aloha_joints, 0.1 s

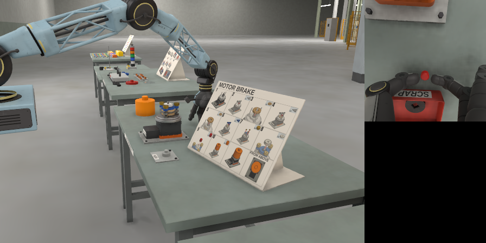R joints -4 67 20 63 -23 54 -57, 898 198 15, 0 0 -100, 13 99 0, 24, tips 0 -25 158, 30 123 158, 0 23 160, -30 120 161. Torso joints 530. Base. Camera 186 -1097 472, 40 87 -28, 91 -42 0
[-0.061, 1.164, 0.346, 1.095, -0.394, 0.949, -0.998, 0.16, 0.000, -0.025, 0.158, 0.030, 0.123, 0.158, 0.000, 0.023, 0.160, -0.030, 0.120, 0.161, 0.530, 0.000, 0.000, 0.000]

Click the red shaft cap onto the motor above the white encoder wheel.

[-0.061, 1.166, 0.347, 1.094, -0.397, 0.945, -1.004, 0.16, 0.000, -0.025, 0.157, 0.030, 0.125, 0.157, 0.000, 0.023, 0.160, -0.030, 0.123, 0.158, 0.530, 0.000, 0.000, 0.000]
